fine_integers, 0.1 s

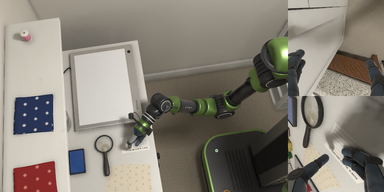R 653 -97 886, 47 40 -79, -60 -51 -62, 27, tips 0 -24 145, 12 20 146, -12 20 146. L 446 597 677, 33 34 -88, -94 6 -33, 126, tips 0 75 145, 12 -74 147, -12 -74 147. Camera 612 277 2332, -3 -38 -92, -99 15 -3
65346,-9711,88565,-22807,10609,-3652,2681,0,-2363,14517,1152,2028,14567,-1151,2029,14567,44562,59715,67664,-18689,18696,104,12610,0,7519,14542,1151,-7410,14652,-1152,-7410,14652

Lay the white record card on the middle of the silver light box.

62291,-9763,88302,-22818,10614,-3647,2945,0,-2352,14518,1151,2332,14618,-1152,2332,14618,44567,59710,67655,-18683,18689,104,12610,0,7520,14542,1151,-7410,14652,-1151,-7410,14652
